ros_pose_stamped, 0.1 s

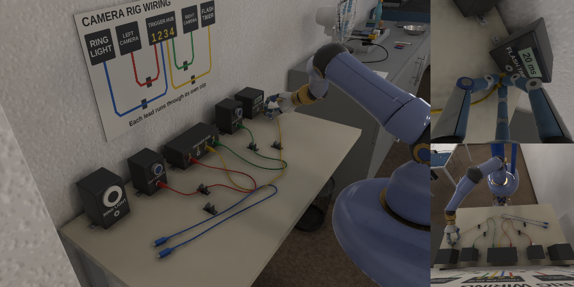R 674 -377 818, 83 -2 -56, 25 -87 42, 8, tips 0 -14 144, 7 4 142, -11 7 145. Base. Camera 72 730 1456, 53 -66 -54, -80 -60 -5
pose: {position: {x: 0.6743, y: -0.3769, z: 0.8176}, orientation: {x: 0.855, y: 0.216, z: 0.454, w: 0.128}}
gripper: {position: 0.0078}
thumb: {thumb_x: 0.0000, thumb_y: -0.0141, thumb_z: 0.1444}
index: {index_x: 0.0067, index_y: 0.0043, index_z: 0.1424}
middle: {middle_x: -0.0113, middle_y: 0.0075, middle_z: 0.1452}
base: {forward: 0.0000, left: 0.0000, turn_left: 0.000}

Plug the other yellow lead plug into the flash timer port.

pose: {position: {x: 0.6758, y: -0.3771, z: 0.8184}, orientation: {x: 0.854, y: 0.218, z: 0.454, w: 0.127}}
gripper: {position: 0.0000}
thumb: {thumb_x: 0.0000, thumb_y: -0.0084, thumb_z: 0.1415}
index: {index_x: 0.0068, index_y: 0.0045, index_z: 0.1425}
middle: {middle_x: -0.0060, middle_y: 0.0003, middle_z: 0.1413}
base: {forward: 0.0001, left: 0.0000, turn_left: 0.000}
